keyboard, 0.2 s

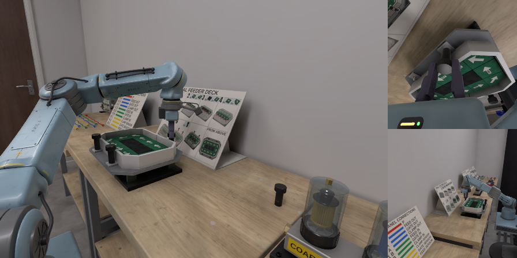R -74 197 670, -1 100 0, 19 0 -98, 26. Base. Camera 315, 1 26 97, 100 -2 0

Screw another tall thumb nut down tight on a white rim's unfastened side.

> a3 e10 x26
